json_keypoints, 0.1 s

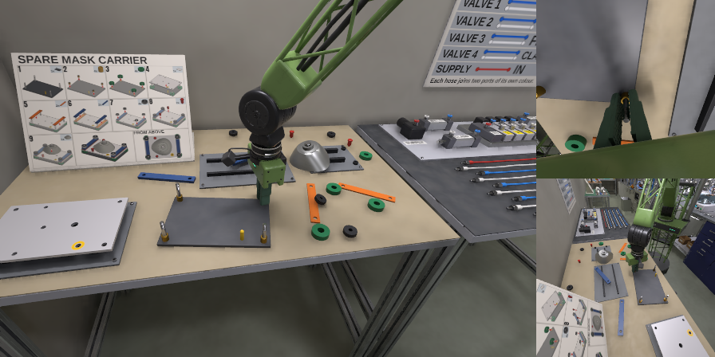R 901 165 8, 0 -1 -100, 88 -47 1, 12. Base. Camera 577 558 446, 51 -64 -58, -75 -65 6
{"arm": {"points": [900.5, 165.8, 128.2, 886.5, 172.6, 8.1, 915.2, 157.4, 8.3]}, "base": [0.0, 0.0, 0.000]}

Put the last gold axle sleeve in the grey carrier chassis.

{"arm": {"points": [900.5, 166.0, 127.2, 880.2, 176.1, 7.1, 921.3, 154.2, 7.3]}, "base": [0.2, 0.2, 0.000]}
